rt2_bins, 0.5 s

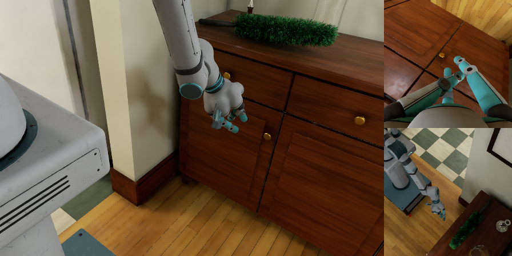R 673 -73 618, 50 -30 -81, 22 95 -22, 40, tips 0 35 159, 20 18 190, -24 13 190. Camera -44 -371 1130, 68 45 -58, 58 -81 5

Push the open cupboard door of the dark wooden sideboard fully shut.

0 120 128 133 129 129 127 200 128 128 128 128 128 128 128 128 128
